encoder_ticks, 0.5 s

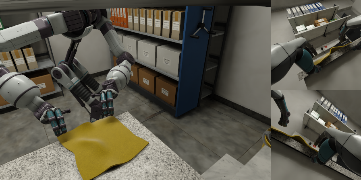R joints 130 134 -143 110 -80 -63 150, 285 -824 867, 66 -66 -35, 25 -25 94, 50, tips 21 23 153, 30 93 155, 6 93 154. L joints 69 -22 -89 71 -66 -22 102, 429 -686 871, 30 -83 -47, -17 44 -88, 50, tips 21 -23 153, 30 -93 155, 6 -93 155. Torso joints 408. Camera 670 -1273 1339, -17 86 -48, 98 18 -3
3528,3578,423,3304,1133,1330,3756,50,21,23,153,30,93,155,6,93,154,2830,1797,1038,2861,1299,1796,3213,50,21,-23,153,30,-93,155,6,-93,155,408

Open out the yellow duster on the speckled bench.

3529,3575,425,3301,1136,1331,3756,37,21,29,153,30,83,155,6,86,154,2829,1797,1038,2862,1299,1796,3213,35,21,-31,153,30,-86,155,6,-86,155,408
